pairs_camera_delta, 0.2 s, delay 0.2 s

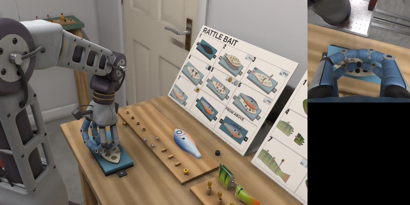R -162 133 880, -17 92 34, -70 -36 61, 0, tips 18 -8 130, 18 5 130, -18 12 130, -18 -12 131. Camera 589, 0 -86 -50

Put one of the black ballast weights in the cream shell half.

position x=+0 y=+2 z=+1 rotation rx=+0.1 ry=+0.0 rz=+0.0 grip=+1 thumb thumb_x=+0 thumb_y=-4 thumb_z=+0 index index_x=+0 index_y=+4 index_z=+0 middle middle_x=+0 middle_y=+0 middle_z=-1 ring ring_x=+0 ring_y=-1 ring_z=-1
